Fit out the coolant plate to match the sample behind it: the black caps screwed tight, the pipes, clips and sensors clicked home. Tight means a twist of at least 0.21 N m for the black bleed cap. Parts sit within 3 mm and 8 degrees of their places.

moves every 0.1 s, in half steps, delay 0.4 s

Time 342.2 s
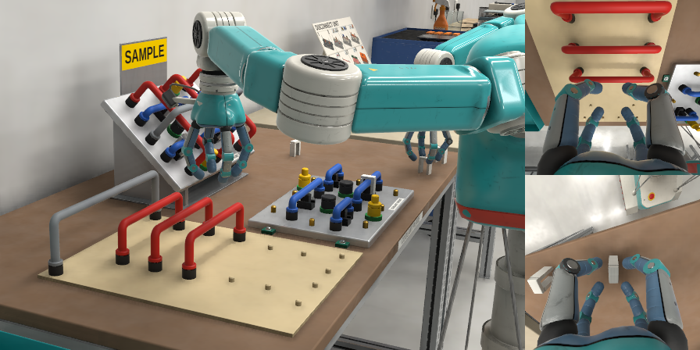C516 R598606688500600500400500493042t500472623i527500623m500528623r472500623e659531721 L482578546500600500465500594041t500527623i528500623m500472623r472500623e515537483

R501498499t500512500i489500500m500488500r512500500
Rt500511500i488500500m500489500r512500500
Rt500507497i490500496m500489495r510500495
Rt500515491i478500487m500477486r522500486
Rt500522485i469500477m500468476r531500477
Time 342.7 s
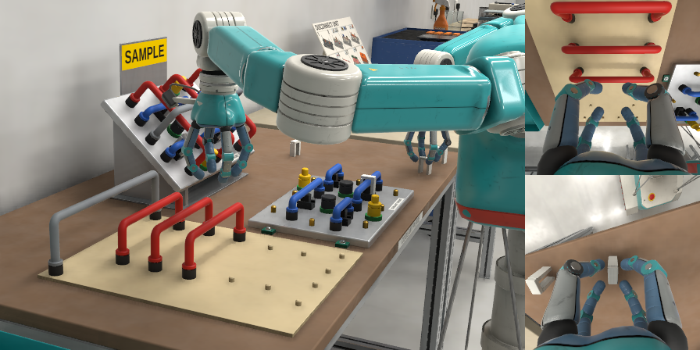C516 R598606688501600500400500492025t500481623i520500623m500520624r480500624e659531721 L482578546500600500465500594041t500527623i528500623m500472623r472500623e515537483

Rt500520486i472500480m500471479r528500480
Rt500521485i469500477m500468476r531500477
Rt500522485i468500476m500468475r532500476
hold
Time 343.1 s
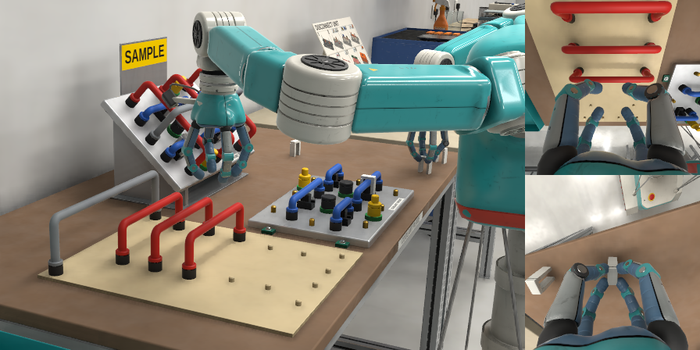C516 R598606688501600500400500492016t500485622i516500622m500515622r484500622e659531721 L482578546500600500465500594041t500527623i528500623m500472623r472500623e515537483

hold
R501492499
R503486500
R501476501
R500468500
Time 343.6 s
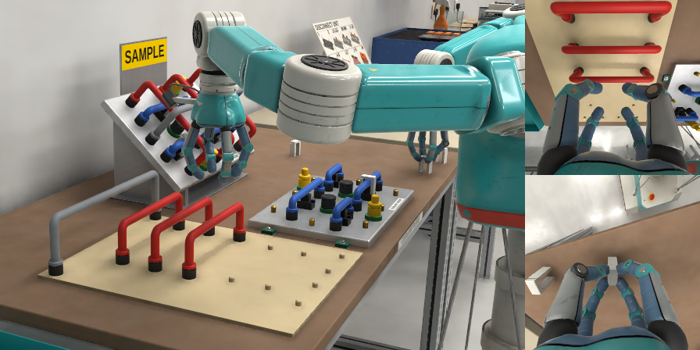C516 R598606688501600500400501492015t500486621i516500622m500515622r485500622e659531721 L482578546500600500465500594041t500527623i528500623m500472623r472500623e515537483

R500460500
R501454499
R500444497
R496440493
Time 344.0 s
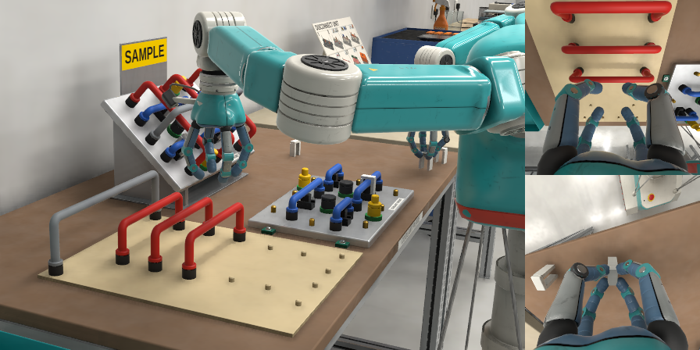C516 R598603688501600500400501492015t500486621i516500622m500515622r485500622e659530721 L482578546500600500465500594041t500527623i528500623m500472623r472500623e515537483

R487446477500496500500
R477458459500494500500e455506510
R467474441500494500500
R462488430500494500500
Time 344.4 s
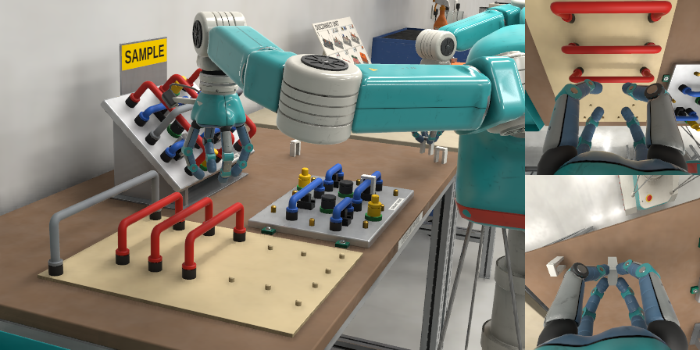C516 R598593687500600500400500492015t500486621i516500622m500515622r485500622e661525719 L482578546500600500465500594041t500527623i528500623m500472623r472500623e515537483

R458496422500494500500
R455498419500494500500
R456498416500494500500
R456496416499494501500
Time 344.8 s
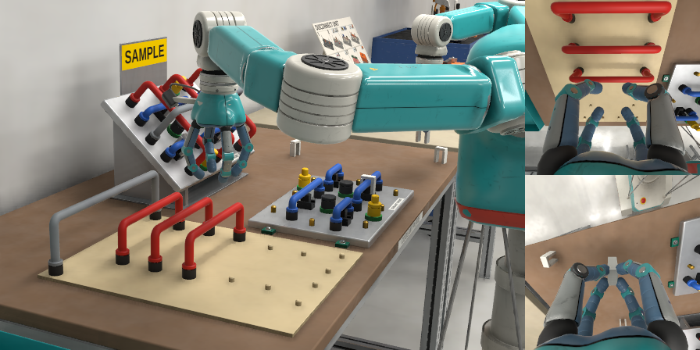C516 R592586678500600500401500488015t500486621i516500622m500515622r485500622e652526721 L482578546500600500465500594041t500527623i528500623m500472623r472500623e515537483

R453496413499494501500t500521486i468500475m500467474
R452498409500494500500
R450498408501494501500
R450496408500494503500
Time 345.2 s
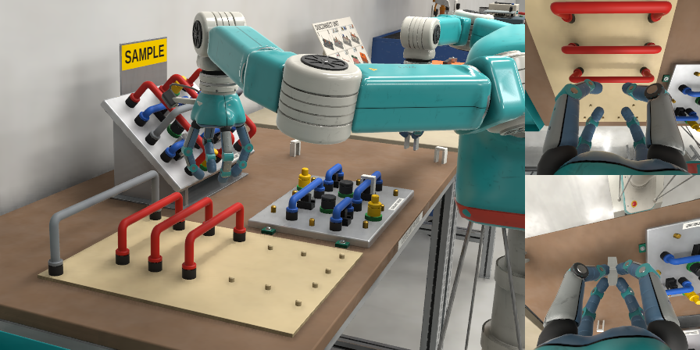C516 R582586661501600500401501483015t500486621i516500622m500515622r485500622e626535721 L482578546500600500465500594041t500527623i528500623m500472623r472500623e515537483

R453494411499494501500
R453494413500494500500
R451496415500494500500
R451498415499494501500
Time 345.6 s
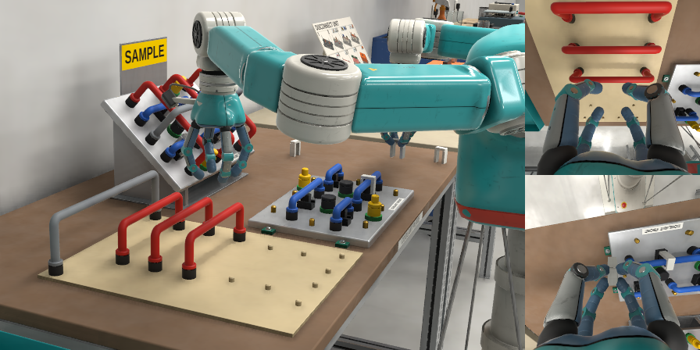C516 R570586639500600500402500478016t500486621i516500622m500515622r485500622e595540706 L482579546500600500465500594041t500527623i528500623m500472623r472500623e515537483

R454496415499494501500
R456494416499494501500
R458496419499494501500
R461498425501494501500
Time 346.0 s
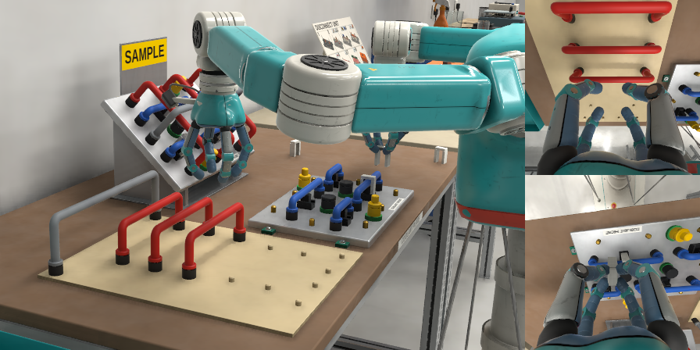C516 R559586621500600500403500474015t500486621i516500622m500515622r485500622e579541690 L482578546500600500465500594041t500527623i528500623m500472623r472500623e515537483

R465498433501494501500
R467498436499494501500
R470498441499494501500
R472500444499494501500
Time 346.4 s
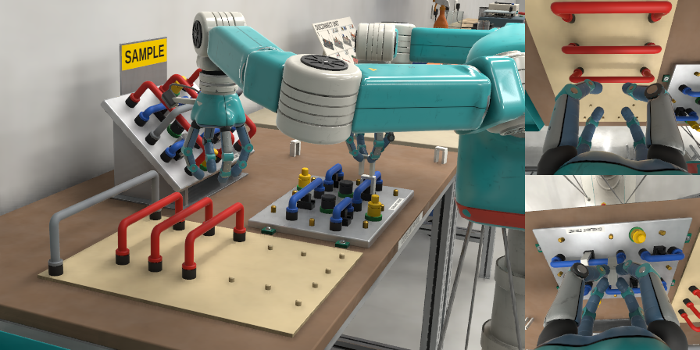C516 R549586604500600500405500470016t500486621i515500622m500515622r485500622e570540673 L482578546500600500465500594041t500527623i528500623m500472623r472500623e515537483

R476500449
R480502456
R486506469
R491512481
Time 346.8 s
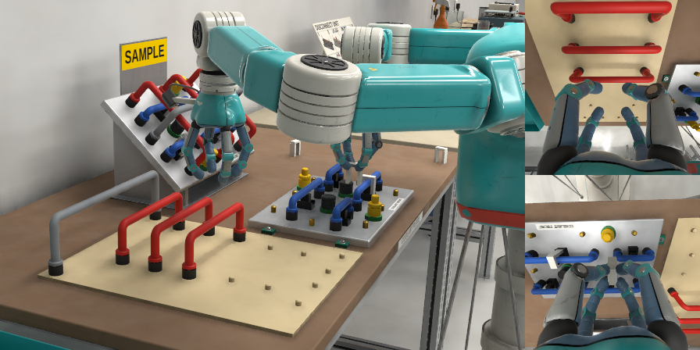C516 R543587593500600500406500466016t500486621i515500622m500515622r485500622e567539662 L482578546500600500465500594041t500527623i528500623m500472623r472500623e515537483

R496512493
R500508497
R501502499e499494499
R500498500
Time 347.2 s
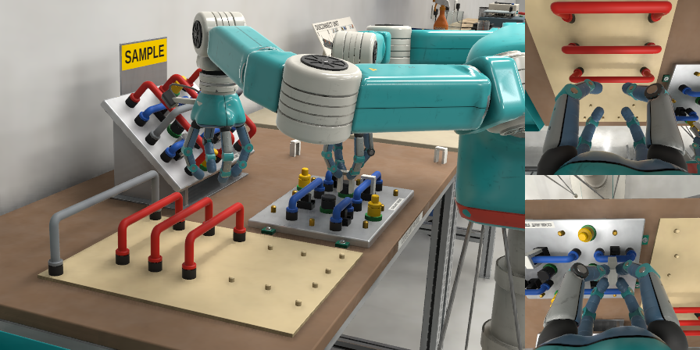C516 R538589584500600500406500465015t500486621i515500622m500515622r485500622e565540651 L482578546500600500465500594041t500527623i528500623m500472623r472500623e515537483

Rt500520487
hold
hold
hold
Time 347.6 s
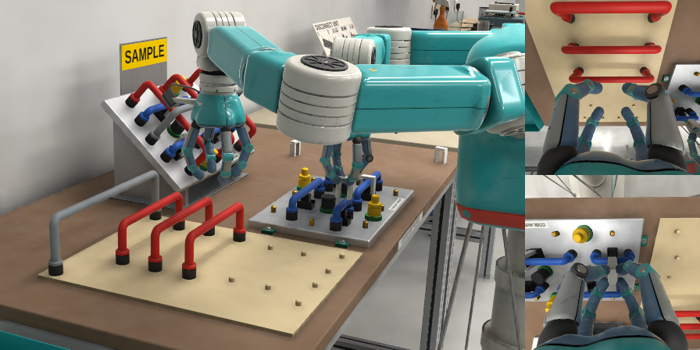C516 R538590584500600500406500465015t500486621i515500622m500515622r485500622e565540651 L482579546500600500465500594041t500527623i528500623m500472623r472500623e515537483

R501498499500498500500
R501500499
R501502499
R501502499
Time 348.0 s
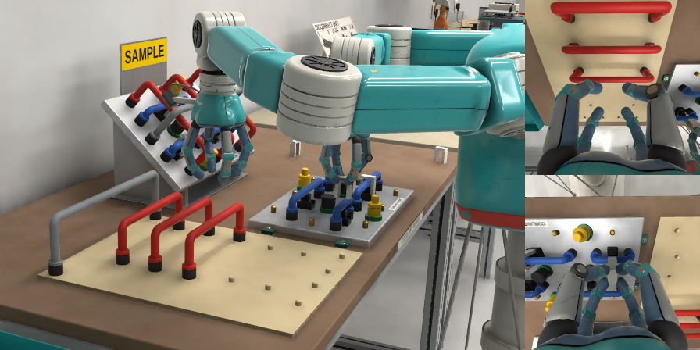C516 R538590584500600499406500465016t500486621i515500622m500515622r485500622e565539651 L482578546500600500465500594041t500527623i528500623m500472623r472500623e515537483

R501504499
R501506499
R501508499
R501508499
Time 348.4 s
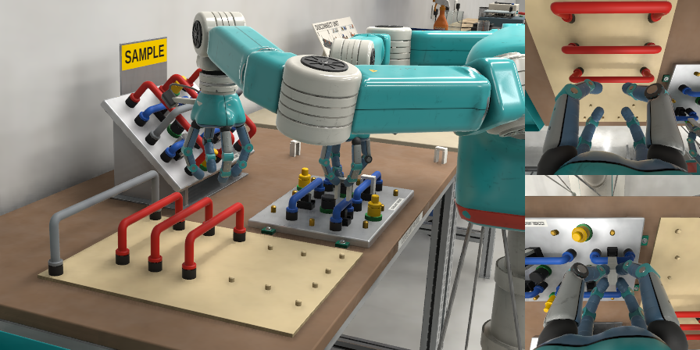C516 R538591584500600499406500465016t500486621i515500622m500515622r485500622e565540651 L482578546500600500465500594041t500527623i528500623m500472623r472500623e515537483

R501508499
R500508500i469501476m499467473r531501476
R500508500
R501508499
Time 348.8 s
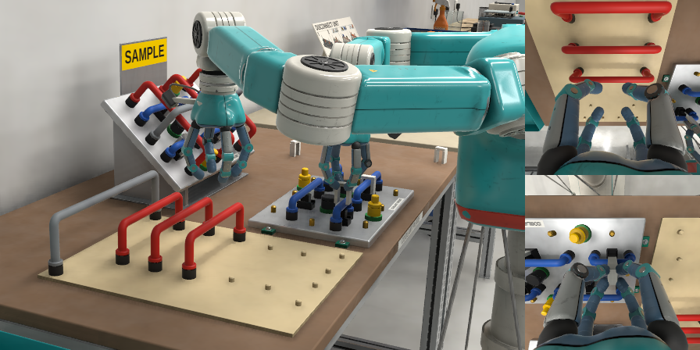C516 R538594584500600499406500465016t500486621i515500622m500515622r485500622e565541651 L482578546500600500465500594041t500527623i528500623m500472623r472500623e515537483

R501508499
R503506500
R503504500
R500504500
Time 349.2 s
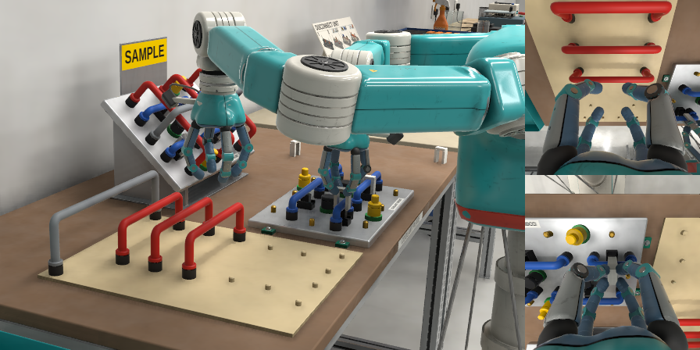C516 R537596584500600499406500465016t500486621i515500622m500515622r485500622e565542651 L482578546500600500465500594041t500527623i528500623m500472623r472500623e515537483

R500502500
hold
R503498500
hold
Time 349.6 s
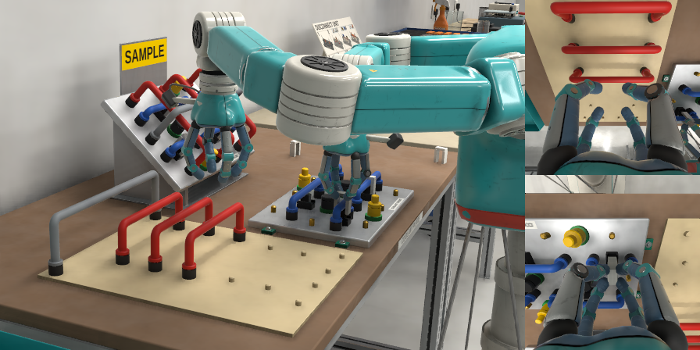C516 R537598584500600499406500465016t500486621i515500622m500515622r485500622e565544651 L482578546500600500465500594041t500527623i528500623m500472623r472500623e515537483

hold
hold
hold
R501498501
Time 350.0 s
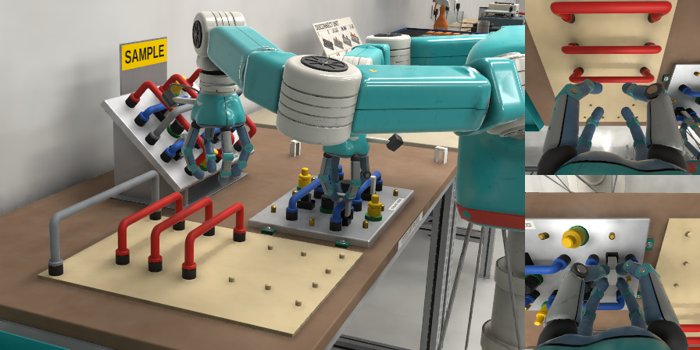C516 R538598584500600499406500465016t500486621i515500622m500515622r485500622e565544651 L482578546500600500465500594041t500527623i528500623m500472623r472500623e515537483

hold
R501500499i469501475m499466472r531501476
R501502499
R501502499t500520488i469501476m499466472r531501476
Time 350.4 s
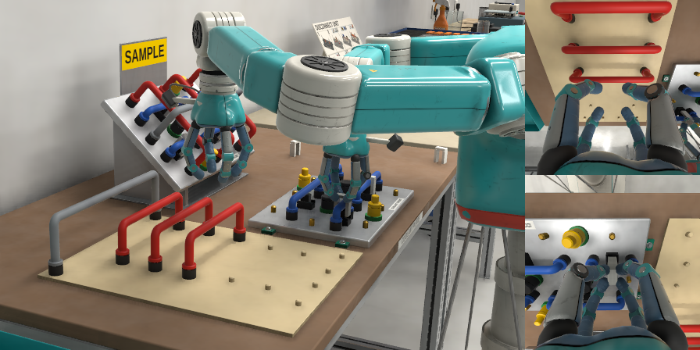C516 R538598584500600499406500465016t500486621i515500622m500515622r485500622e565544651 L482578546500600500465500594041t500527623i528500623m500472623r472500623e515537483

R501502499
hold
R503500500
R503502500
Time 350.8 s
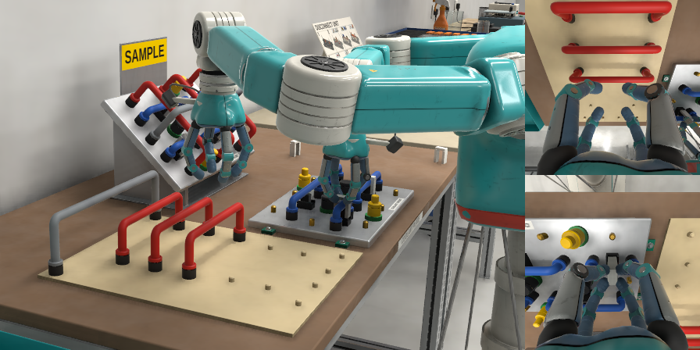C516 R538600584500600499406500465016t500486621i515500622m500515622r485500622e565545651 L482578546500600500465500594041t500527623i528500623m500472623r472500623e515537483

hold
R501502501
R501504501
hold
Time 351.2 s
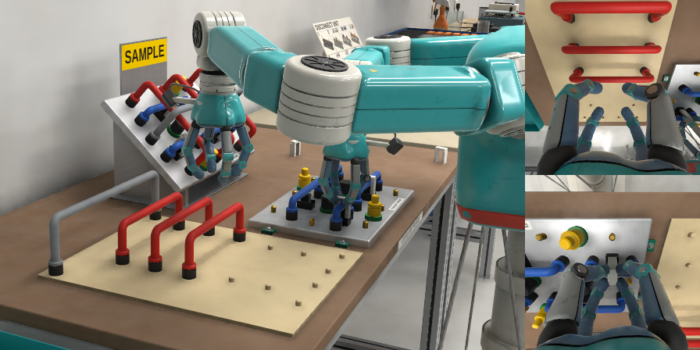C516 R538600584500600499406499465016t500486622i515500622m500515622r485500622e565545651 L482578546500600500465500594041t500527623i528500623m500472623r472500623e515537483

R501506501503500500500i469501476m499466472r532501476
R501508499i469501476m499466472r532501476
R503510500i469501476m499466472r532501476
Ri469501476m499466472r532501476
R503512500i469501476m499466472r532501476
Ri469501476m499466472r532501476
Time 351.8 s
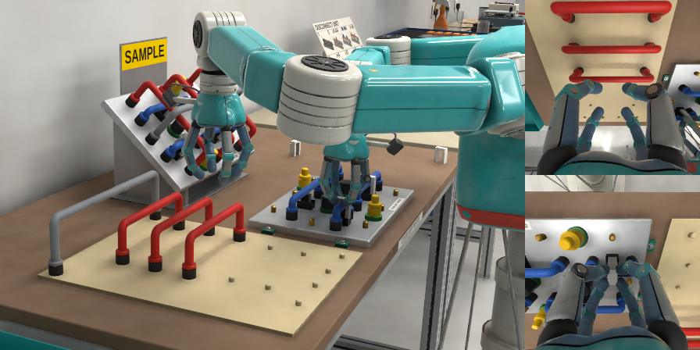C516 R538600584499600500407499464016t500486622i515500621m500515622r485500622e565545651 L482578546500600500465500594041t500527623i528500623m500472623r472500623e515537483

Ri469501476m499466472r532501476
Ri469501476m499466472r532501476
Ri469501476m499466472r532501476
R503510500i469501476m498466472r532501476
R501508501i469501477m498466472r532501476
R501506501i469501477m498466472r532501476
Ri469501477m498466472r532501476
R501504501i469501477m498466472r532501476
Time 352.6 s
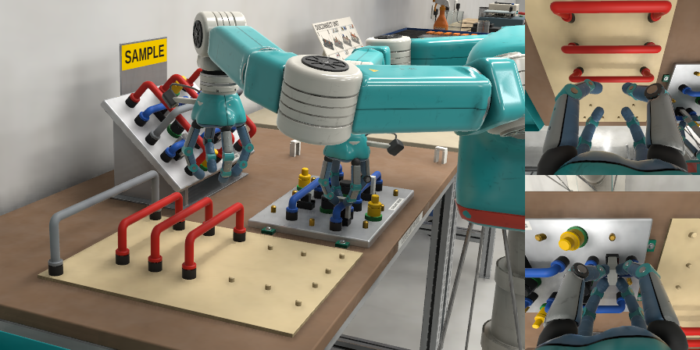C516 R538600584499600500406499465016t500486622i515500621m500515622r485500622e565545651 L482578546500600500465500594041t500527623i528500623m500472623r472500623e515537483

R501502501i469501477m498466472r532501476
R500502500i469501477m498466472r532501476
Ri469501477m498466472r532501476
R500500500i469501477m498466472r532501476
Ri469501477m498466472r532501476
Ri469501477m498466472r532501476
Ri469501477m498466472r532501476
Ri469501477m498466472r532501476
Rt499515492i476501484m498472480r525501484
Rt499510495i482501489m498478485r519501489
Rt500507497i487501493m498482489r515501492
Rt500505498i490501495m498485491r511501494
Rt500503499i493501497m498487493r509501496
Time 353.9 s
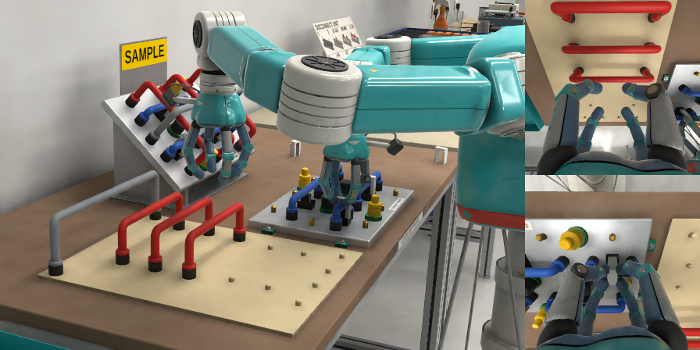C516 R538600584499600500406500465016t500486622i515500622m500515622r485500622e565545651 L482578546500600500465500594041t500527623i528500623m500472623r472500623e515537483

R500498500500500500500t500502499i494501498m498490495r507501497
R500496500i496501498m498492496r506501498
R500496500t500502499i496501499m499493497r505501498
R500494500i497501499m499493497r504501498
Rt500502499m499494497r504501498
R500494500t500501499m499494497r504501498
R500492500i497501499m499495498r503501499
Ri497501499m499495498r503501499
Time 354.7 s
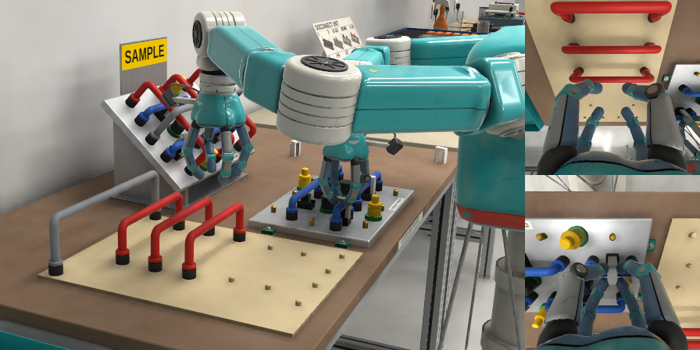C516 R538600584500600500407500464019t500484623i517500622m500516622r484500623e565545651 L482578546500600500465500594041t500527623i528500623m500472623r472500623e515537483

Rm499495498
Rm499495498
Ri497500499m499495498
Rm499495498
Rm499495498
Rm499495498
Rm499495498
Rm499495498
R501498499m499495498
Rm499496498
Rm499496498
Rm499496498
Rt500501500i498500499m499497499r502500499
Rt500501500i499500500m500499500r501500500
Rt500499500i501500500m500501500r499500500
Rt500497500i503500500m500503500r497500500
Rt500496500i504500500m500504500r496500500
Rt500494500i506500500m500507500r493500500
Rt500494500i506500500m500507500r493500500
Rt500496500m500505500r496500500
hold
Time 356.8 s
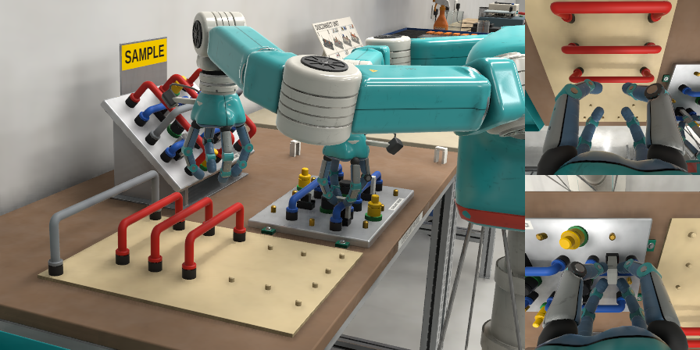C516 R537600584500600500407500465024t500481623i519500623m500519623r481500623e565545651 L482578546500600500465500594041t500527623i528500623m500472623r472500623e515537483

hold
hold
hold
R503476500
R504456504
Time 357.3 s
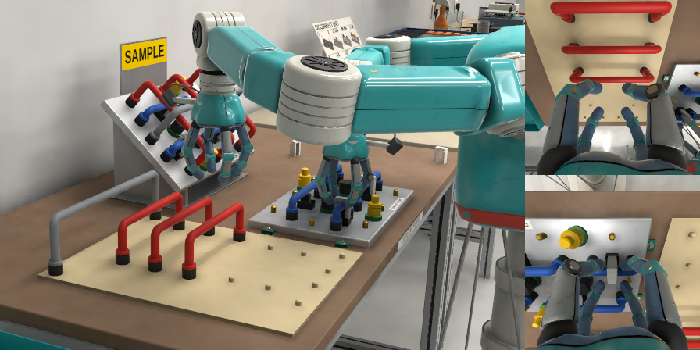C516 R537600584500600500407500465036t500475623i525500623m500525623r475500623e565545651 L482578546500600500465500594041t500527623i528500623m500472623r472500623e515537483

R510454515
R518466529
R526480544
R532492554
R536496562500502500500
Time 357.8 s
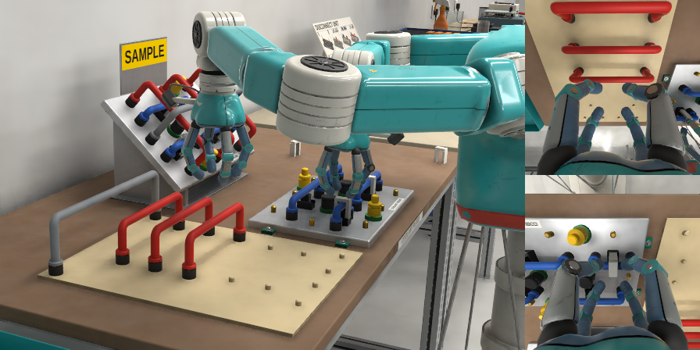C516 R538594585500600500407500464036t500475623i525500623m500525623r475500623e565542652 L482578546500600500465500594041t500527623i528500623m500472623r472500623e515537483

R537496566
R538496570501504499500
R539496572501506499500t500499500i501500500m500501500r499500500
R542498575500506500500
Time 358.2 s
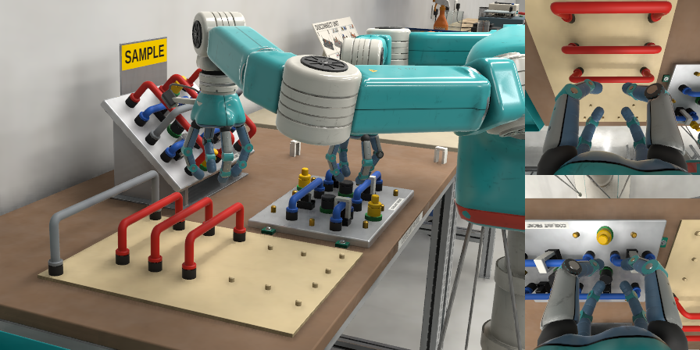C516 R545591596499600500406499465036t500475623i525500623m500525623r475500623e568542665 L482579546500600500465500594041t500527623i528500623m500472623r472500623e515537483

R548500578500504500500
R550500581501504499500r499500500
R550498581500506497500t500499500i501500500m500501500r499500500e555494577
R550496581
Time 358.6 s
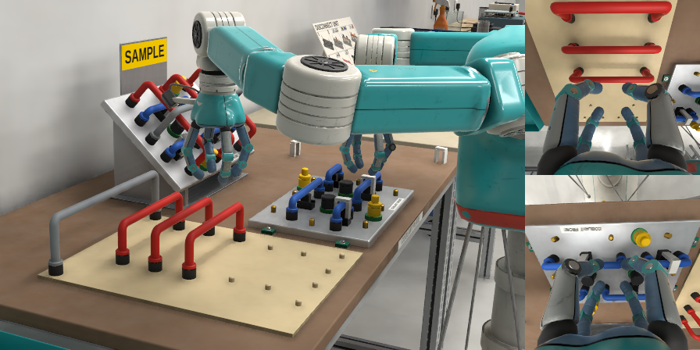C516 R553591612499600500405499468037t500475623i525500623m500525623r475500623e574543681 L482579546500600500465500594041t500527623i528500623m500472623r472500623e515537483

R550498584500504500500r499500500
R551500585500506500500
R553500587t500499500i501500500m500501500r499500500
R553500587501504499500r499500500
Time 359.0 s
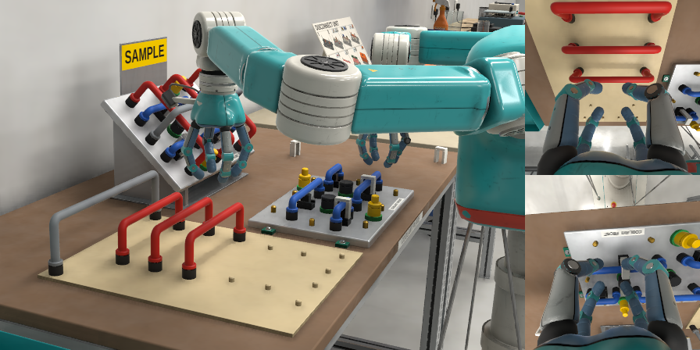C516 R564592629500600500404500471039t500474623i526500623m500526623r474500623e586542698 L482578546500600500465500594041t500527623i528500623m500472623r472500623e515537483

R551500588501506499500
R550502587500506500500
R550502587500504500500
R551500585500504500500
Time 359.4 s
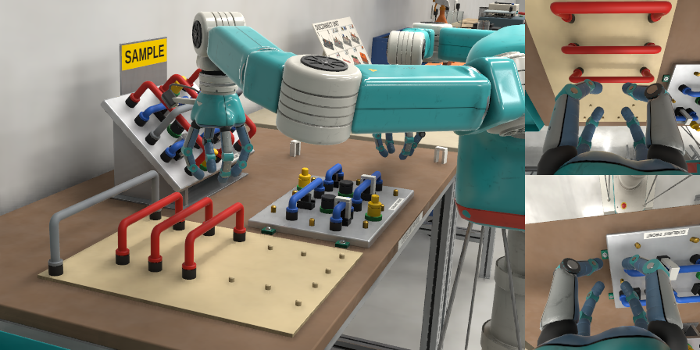C516 R574592645500600500403500474040t500473623i527500623m500527623r473500623e600542710 L482579546500600500465500594041t500527623i528500623m500472623r472500623e515537483

R550498584501506499500
R549498582
R547496581500504500500
R549498580500506500500
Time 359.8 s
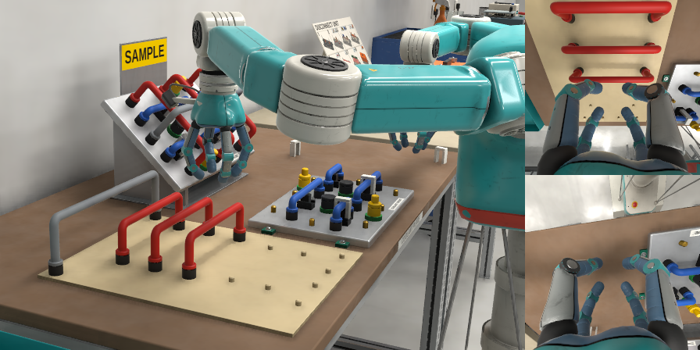C516 R586593666500600499402500479041t500473623i527500623m500527623r473500623e633536722 L482578546500600500465500594041t500527623i528500623m500472623r472500623e515537483

R548500578500506500500
R544500574500504500500
R540498569500504500500
R538498568501506499500
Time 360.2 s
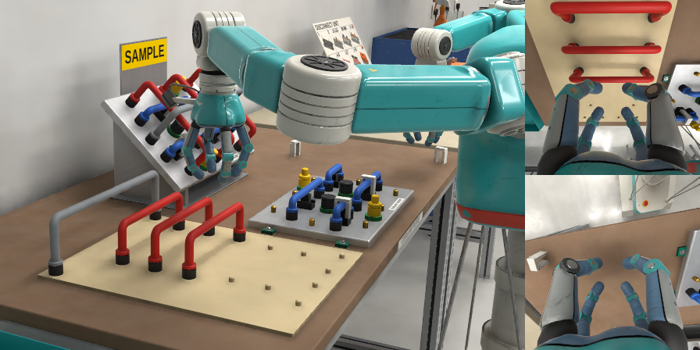C516 R595594682500600500402500482041t500473623i527500623m500527623r473500623e652529721 L482578546500600500465500594041t500527623i528500623m500472623r472500623e515537483

R536498565501506499500
R532498560500504500500
R531502556500504500500
R528510547
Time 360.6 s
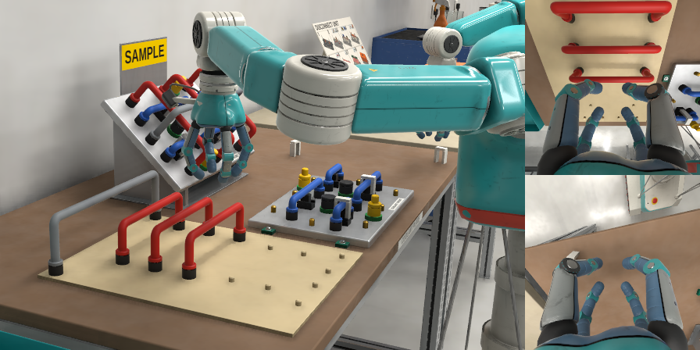C516 R604594697500600499401500485041t500473623i527500623m500527623r473500623e670518715 L482578546500600500465500594041t500527623i528500623m500472623r472500623e515537483

R522520537
R513530523
R506534510
R503530503
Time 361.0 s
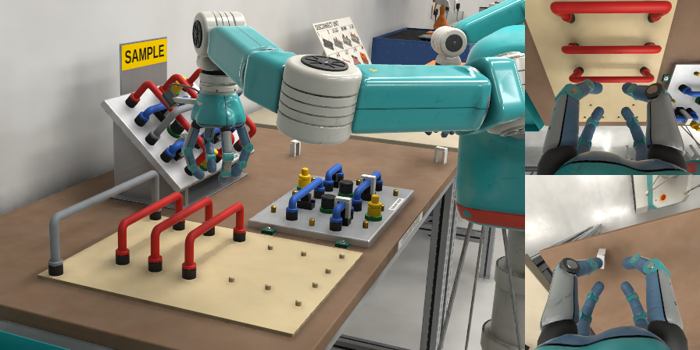C516 R612596711500600500401500489041t500473623i527500623m500527623r473500623e677511709 L482578546500600500465500594041t500527623i528500623m500472623r472500623e515537483

R500522500
R501514499
R500506497
R500502497
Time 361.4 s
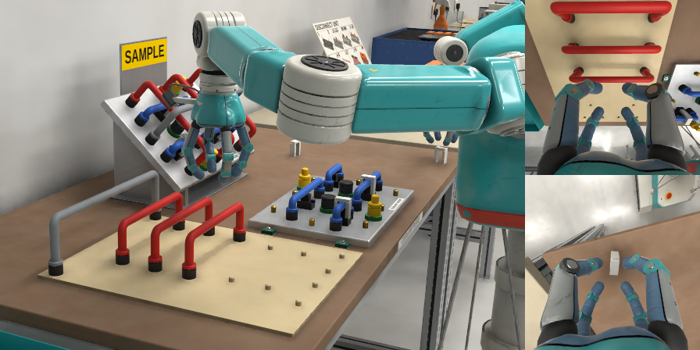C516 R614603714500600500401500489041t500473623i527500623m500527623r473500623e676513710 L482578546500600500465500594041t500527623i528500623m500472623r472500623e515537483

hold
hold
hold
R500500497500506500500
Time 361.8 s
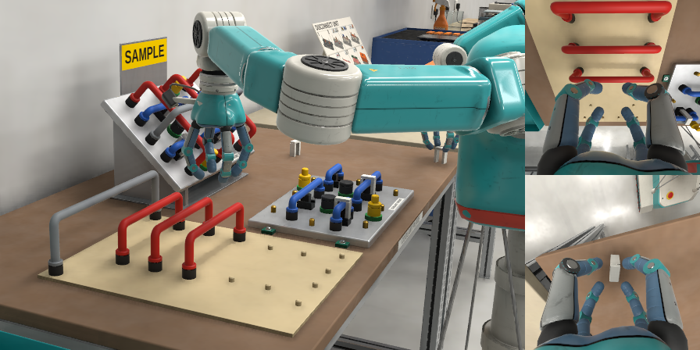C516 R614605714500600500401500489041t500473623i527500623m500527623r473500623e675514711 L482578546500600500465500594041t500527623i528500623m500472623r472500623e515537483

R500504494500512500500t500503500i497500500m500496500r504500500
R502502496500510500500t500511500i489500500m500488500r512500500
Ri489500500m500488500r512500500
Rt500511500i488500500m500489500r511500500
Rt500506497i491500496m500490495r510500495
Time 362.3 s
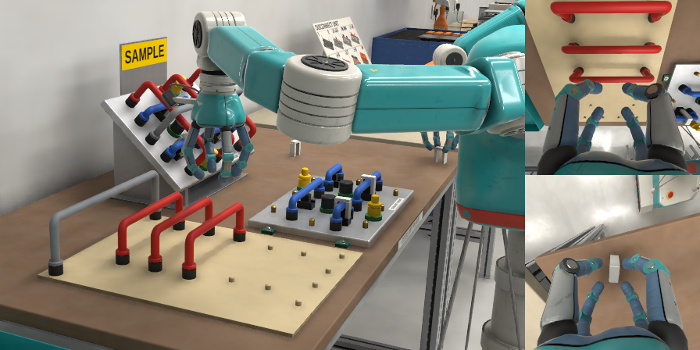C516 R613606714500600500400500492041t500473623i527500623m500527623r473500623e675514712 L482578546500600500465500594041t500527623i528500623m500472623r472500623e515537483

Rt500514492i479500487m500478486r522500486
Rt500521485i469500476m500467475r532500475
Rt500522486i469500477m500468476r532500476
Rt500521486m500468476r532500476
